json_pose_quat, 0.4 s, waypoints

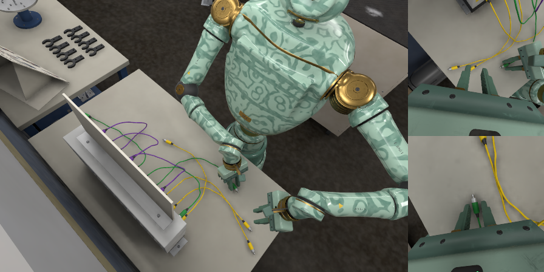R 338 143 17, 12 40 -91, 96 -27 1, 25. L 420 276 165, 27 -32 -91, -76 -65 1, 24. Base. Camera 715 209 982, -41 -28 -87, -69 72 9
{"right": {"position": [0.338, 0.143, 0.017], "rotation": [0.128, -0.776, -0.592, -0.173], "gripper": 0.025}, "left": {"position": [0.420, 0.276, 0.165], "rotation": [0.093, 0.889, -0.405, 0.193], "gripper": 0.024}, "base": [0.000, 0.000, 0.000]}

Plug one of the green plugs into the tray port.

{"right": {"position": [0.338, 0.143, 0.015], "rotation": [0.129, -0.777, -0.592, -0.172], "gripper": 0.000}}
